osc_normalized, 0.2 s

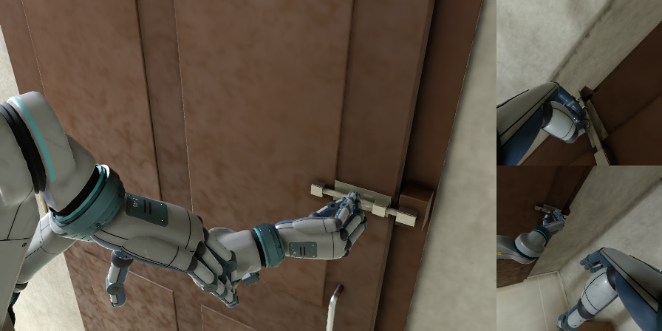R 449 -216 1395, 0 0 -100, 100 0 0, 93, tips 15 -10 122, 21 103 119, 4 105 123, -13 105 119, -28 101 98. L 725 -9 1300, 70 69 17, -70 71 1, 5, tips 15 -36 123, 21 -57 121, 4 -56 122, -12 -57 119, -27 -58 108. Camera 463 -609 1798, 14 82 -55, 98 -18 -1

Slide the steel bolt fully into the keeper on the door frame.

[0.000, 0.000, 0.000, 0.000, 0.000, 0.000, -1.00, 0.000, 0.000, 0.000, 0.000, 0.000, 0.000, 0.000, 0.000, 0.000, 0.000, 0.000, 0.000, 0.000, 0.000, 0.000, 0.045, -0.031, -0.004, 0.000, 0.000, 0.000, 1.00, 0.000, 0.000, 0.000, 0.000, -0.015, 0.005, 0.000, 0.000, 0.000, 0.000, 0.000, 0.000, 0.000, 0.000, 0.000]
